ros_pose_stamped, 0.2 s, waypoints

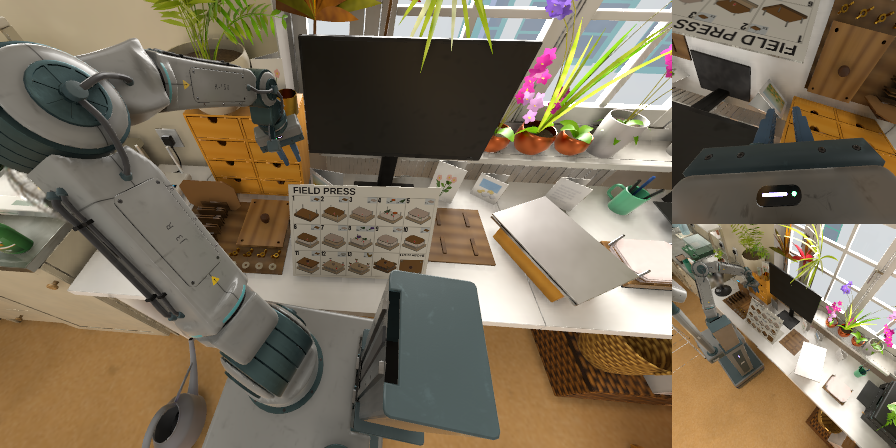R 159 -485 303, -14 -23 -96, 90 38 -22, 24. Base. Head -80 53. Camera -64 76 775, 10 -60 -80, -99 -17 0
pose: {position: {x: 0.1588, y: -0.4854, z: 0.3026}, orientation: {x: 0.541, y: 0.830, z: -0.136, w: 0.005}}
gripper: {position: 0.0240}
base: {forward: 0.0000, left: 0.0000, turn_left: 0.000}
head: {pan: -1.400, tilt: 0.919}

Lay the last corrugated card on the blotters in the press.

pose: {position: {x: 0.2255, y: -0.4834, z: 0.2847}, orientation: {x: 0.437, y: 0.891, z: -0.121, w: -0.026}}
base: {forward: 0.0001, left: 0.0000, turn_left: 0.000}
